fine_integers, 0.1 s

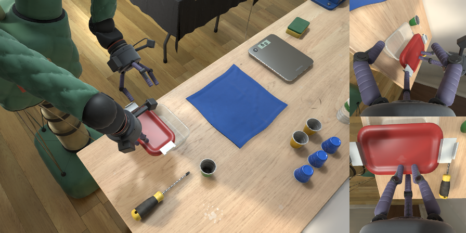R 617 119 979, 0 34 -94, 86 48 17, 21. L 515 227 1017, 87 1 -49, 49 -2 87, 102. Camera 962 -52 1690, -40 35 -84, 65 76 1
61738,11882,97897,-14527,-25459,-4513,2121,51465,22681,101710,15924,15739,9421,10188

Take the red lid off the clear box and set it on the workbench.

61030,6632,96572,-14478,-25518,-4413,791,54945,20708,105896,17345,16244,7015,10200
